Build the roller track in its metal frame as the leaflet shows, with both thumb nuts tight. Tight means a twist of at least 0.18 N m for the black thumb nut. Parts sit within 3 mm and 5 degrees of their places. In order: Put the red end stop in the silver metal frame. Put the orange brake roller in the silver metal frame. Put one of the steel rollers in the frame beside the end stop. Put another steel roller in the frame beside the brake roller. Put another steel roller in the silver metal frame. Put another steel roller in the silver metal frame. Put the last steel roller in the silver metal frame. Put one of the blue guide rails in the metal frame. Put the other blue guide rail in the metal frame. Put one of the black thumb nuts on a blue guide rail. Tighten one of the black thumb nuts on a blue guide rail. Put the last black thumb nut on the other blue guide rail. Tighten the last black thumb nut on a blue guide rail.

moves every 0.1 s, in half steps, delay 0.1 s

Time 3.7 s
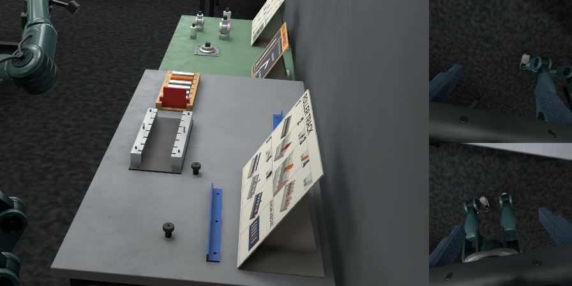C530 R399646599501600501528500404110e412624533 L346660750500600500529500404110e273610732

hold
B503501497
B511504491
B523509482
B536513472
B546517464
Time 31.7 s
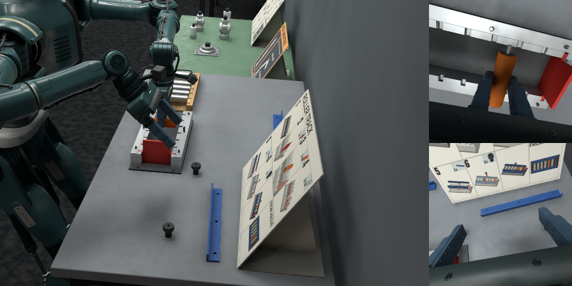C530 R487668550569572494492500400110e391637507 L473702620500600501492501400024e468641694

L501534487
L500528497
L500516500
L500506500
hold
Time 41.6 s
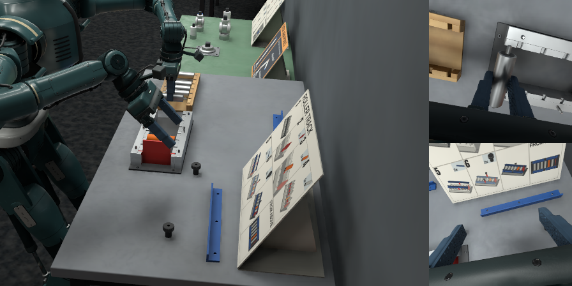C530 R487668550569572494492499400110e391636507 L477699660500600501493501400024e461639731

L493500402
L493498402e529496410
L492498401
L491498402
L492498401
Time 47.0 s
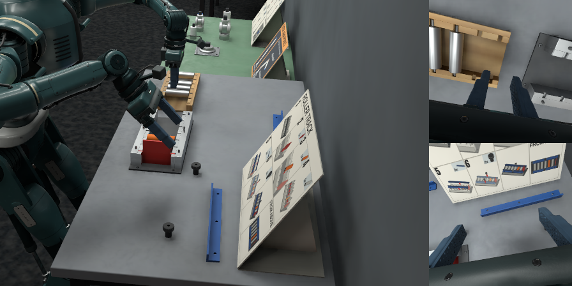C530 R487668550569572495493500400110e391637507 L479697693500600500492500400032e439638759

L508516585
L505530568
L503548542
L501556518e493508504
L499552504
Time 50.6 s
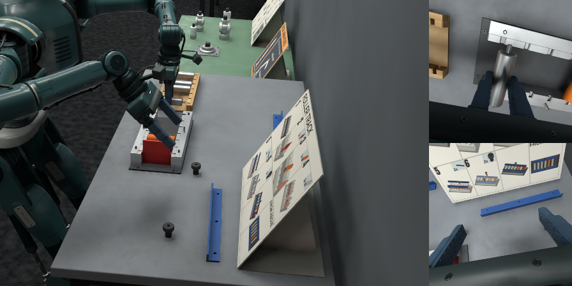C530 R487668550569572494492500400110e391637507 L476699650500600501493501400024e463639727

L493500402
L493504402
L492512409e515506415
L495524438
L497536466
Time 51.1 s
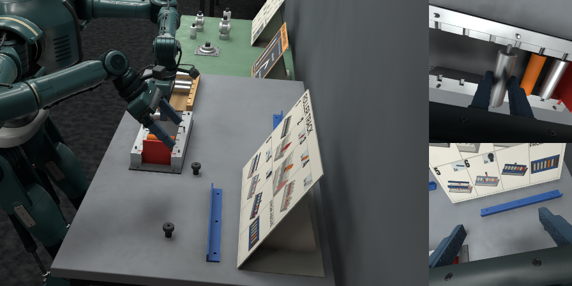C530 R487668550569572494492500400110e391636507 L474701630500600501493501400024e468641704

L499540490
L500530497
L499516501
hold
hold
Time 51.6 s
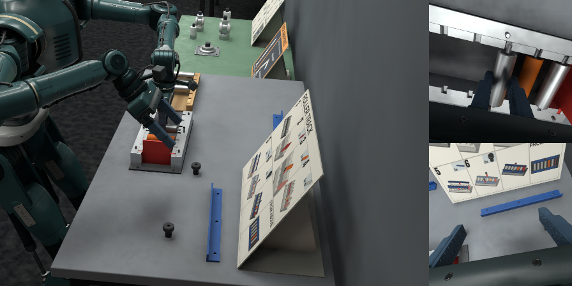C530 R487668550569572494492500400110e391636507 L474708629500600500493500400024e468645703

hold
L500502500
L500506500
L500510500
L500512500
L500512500
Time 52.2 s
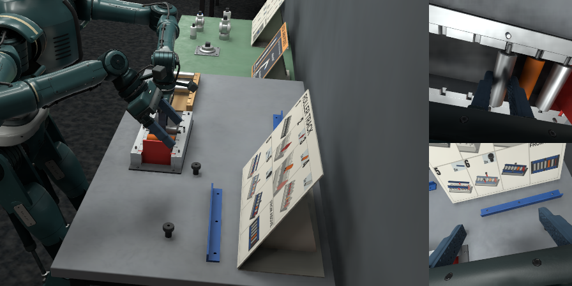C530 R487668550569572494492500400110e391636507 L474710629500600500493500400024e468646703

L500512500
L500508500
hold
hold
hold
L500500500500500500515
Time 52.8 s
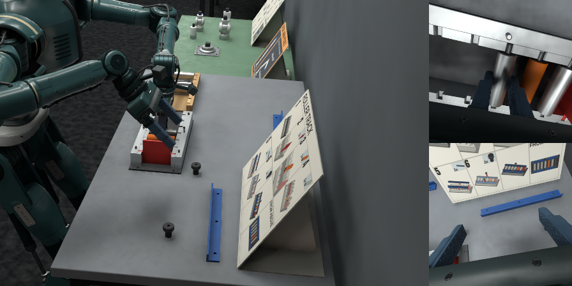C530 R487668550569572494492500400110e391636507 L474711629500600500493500400024e468647703

L500500500500500500508
hold
hold
hold
hold
Re501512501 L500482500
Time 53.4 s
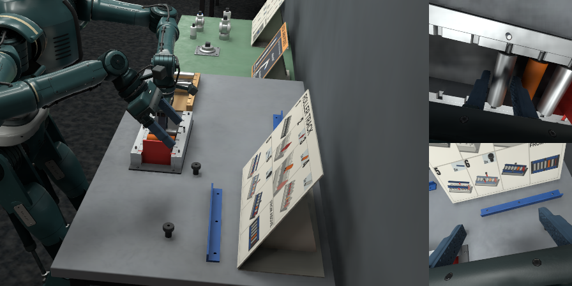C530 R487668550569572494492500400110e391636507 L474711629500600500493500400032e468647703

L501462501
L501438510
L501428521
L501448547
L507472572
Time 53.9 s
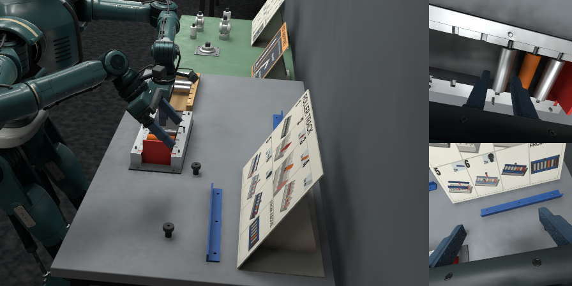C530 R487668550569572495492500400110e391637507 L474699632501600500493500400032e468641708

L508492591
L507498598e474492593
L505500599
L507500600
L508504602
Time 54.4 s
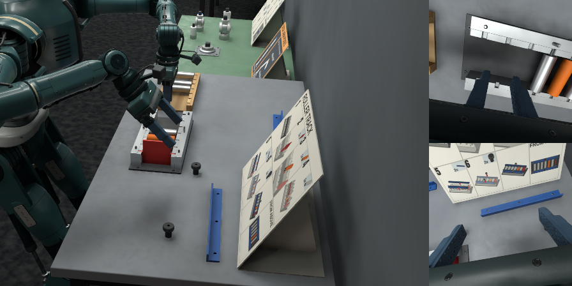C530 R487668550569572495492500400110e391636507 L476697655501600500493500400032e461640732

L509502600
L507502600
L507502600
L507502600
L507502600
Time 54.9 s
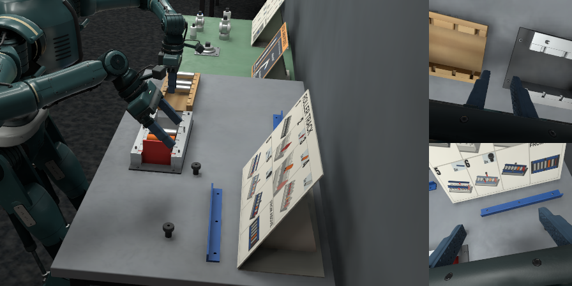C530 R487668550569572495493500400110e391636507 L478697682500600500492500400032e446640753

L507502600
L507502600
L508502602
L507504598
L507516586
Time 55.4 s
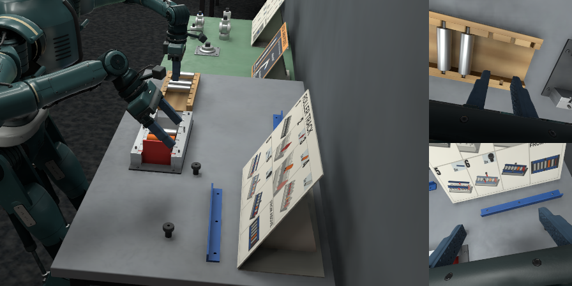C530 R487668550569572495493500400110e391636507 L480698708500600500493500400032e429640766

L507532569
L504548541
L501556518
L499550504
L500538500
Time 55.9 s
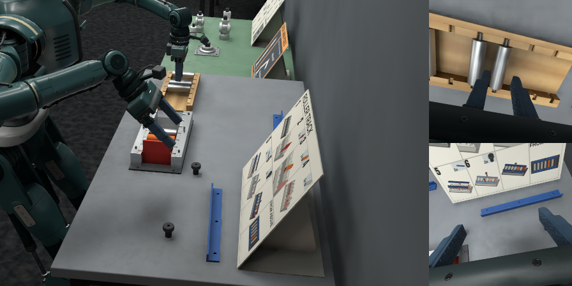C530 R487668550569572494492500400110e391636507 L481708721500600500492500400032e424642768

L501528499
L501524499e503498500
L500520500
L501516499
L500512500
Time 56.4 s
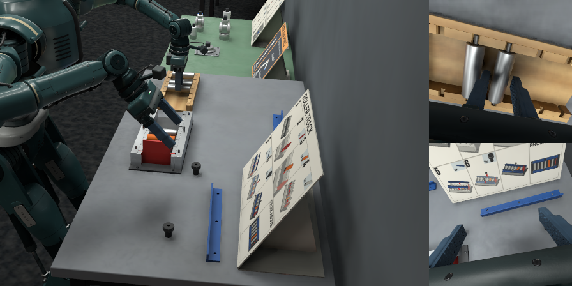C530 R487668550569572494492500400110e391636507 L481715721500600500493500400032e425643768

hold
hold
L500498500500500500479
hold
hold
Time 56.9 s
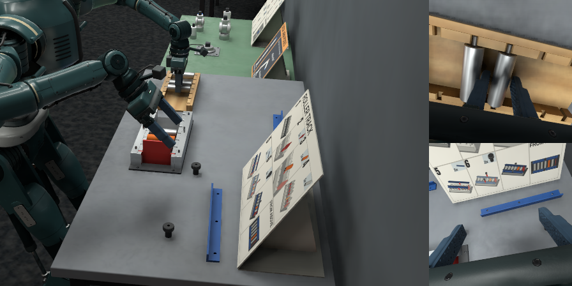C530 R487668550569572494492500400110e391636507 L481716721500600500493500400025e425643767

L500500500
hold
hold
L500482500
L501462499
L500436494
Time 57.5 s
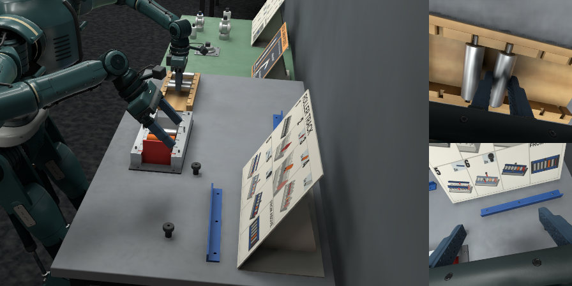C530 R487668550569572494492500400110e391636507 L481712721500600500493500400024e425642768

L499424487
L497436466
L496460439
L495484418e552494473
L492496407
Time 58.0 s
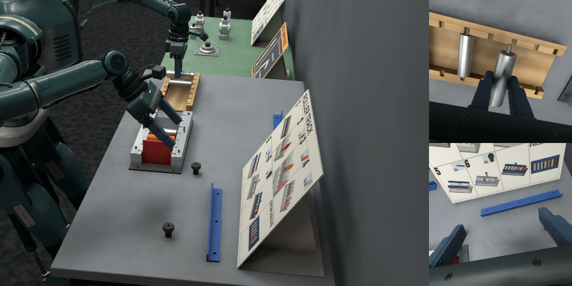C530 R487668550569572494492500400110e391637507 L480699709500600500492500400024e430640765

L492500401
L493500400
L493502402
L493500405
L493500405
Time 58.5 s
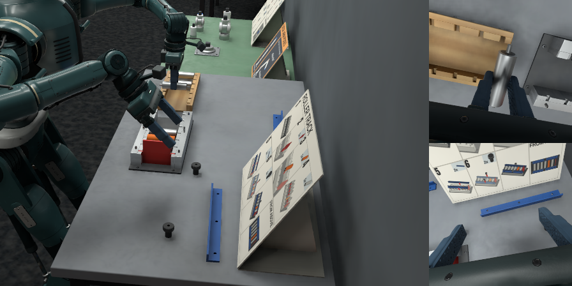C530 R487668550569572494492500400110e391638507 L478699684500600501492501400024e447641752

L493500402
L492500401e554498427
L493498400
L495498401
L492502404
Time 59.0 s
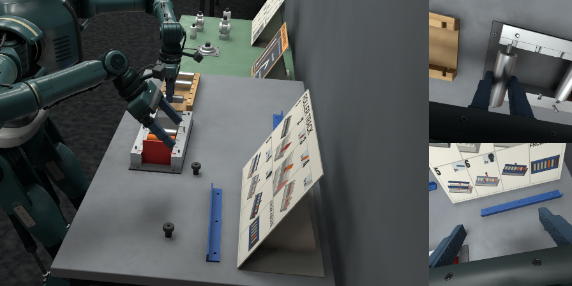C530 R487668550569572494492500400110e391637507 L476699658500600501493501400024e461641731

L492504404
L492508409
L496522436
L499534467e506514469
L500536489
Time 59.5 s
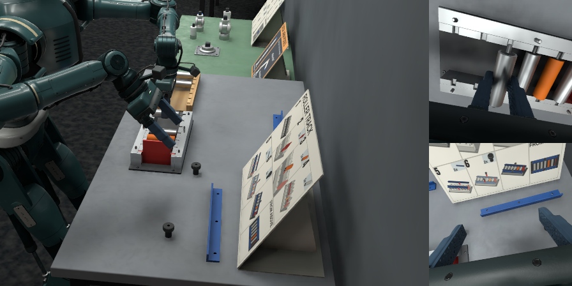C530 R487668550569572494492500400110e391637507 L475704639500600501493501400024e467644714

L500532497
L500518500
hold
hold
hold
L500502500
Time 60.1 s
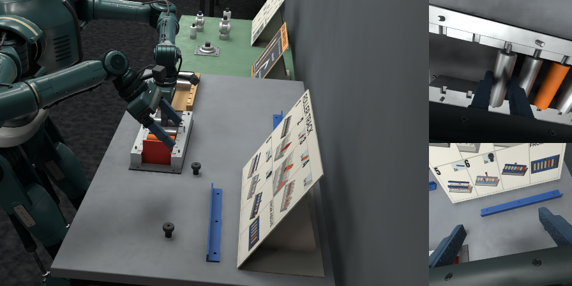C530 R487668550569572494492500400110e391637507 L475708639500600500493500400024e466646713

L500508500
L500510500
L501510501
L501510501
L500512500
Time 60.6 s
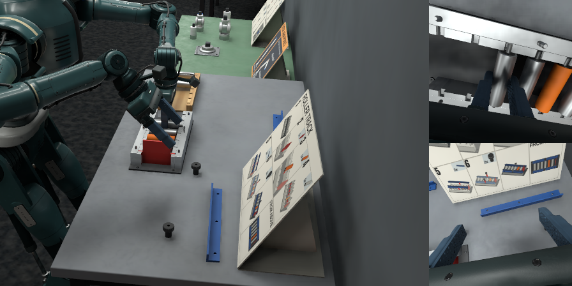C530 R487668550569572494492500400110e391637507 L475710639500600500492500400024e466648713

L500508500
hold
L500500500
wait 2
L500500500500500500514
L500500500500500500508
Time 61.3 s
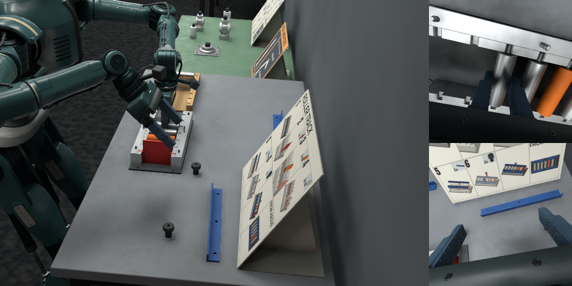C530 R487668550569572494492500400110e391637507 L475711639500600500493500400024e466648713

hold
hold
hold
hold
L499482499
L499462501
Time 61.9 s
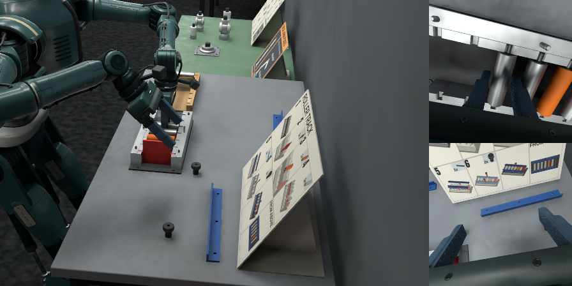C530 R487668550569572494492500400110e391637507 L475710639500600500493500400032e466648713

L500440508
L501430521e498458524
L503444548
L505470574
L507492589
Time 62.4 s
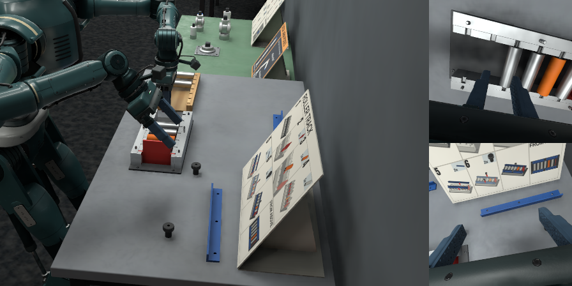C530 R487668550569572495492500400110e391636507 L475697648501600500493500400032e464640722

L508498596
L507502600
L508502602
L509502603
L509502600
